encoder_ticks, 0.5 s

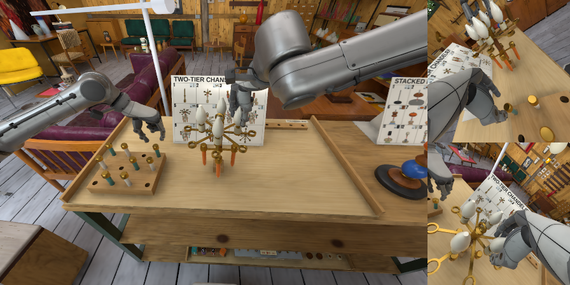R joints 120 60 -100 134 73 -61 91, 550 -53 1062, -1 -1 -100, 96 26 -1, 39, tips 14 23 134, 26 79 136, 7 79 135, -11 43 71. L joints 49 68 -34 116 101 -71 -22, 582 246 938, 0 0 -100, -26 97 0, 21, tips 14 -25 135, 16 -78 136, 7 -47 80, -11 -44 71. Torso joints 628. Base. Camera 139 5 1333, 74 3 -67, 4 -100 0
3408,2733,909,3573,2877,1355,3082,39,14,23,134,26,79,136,7,79,135,-11,43,71,2611,2826,1662,3365,3196,1235,1794,21,14,-25,135,16,-78,136,7,-47,80,-11,-44,71,628,0,0,2048

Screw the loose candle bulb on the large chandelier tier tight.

3291,2794,1042,3454,3258,1556,2180,39,14,23,134,25,78,136,7,78,135,-11,43,71,2612,2825,1661,3364,3195,1234,1794,21,14,-25,135,16,-77,136,7,-47,79,-11,-44,71,628,0,0,2048
